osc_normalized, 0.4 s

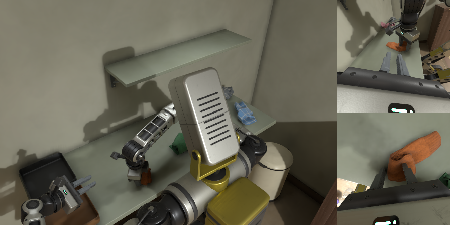R 340 82 28, 18 -18 -97, 67 -69 25, 48. L 353 275 141, 20 -94 -28, -91 -8 -40, 17. Base. Camera -303 468 917, 61 -52 -60, -65 -76 0

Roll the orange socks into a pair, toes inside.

[-0.001, -0.001, -0.037, -0.004, -0.002, -0.001, 0.13, 0.000, 0.000, 0.000, 0.000, 0.000, 0.000, 0.68, 0.000, 0.000, 0.000]
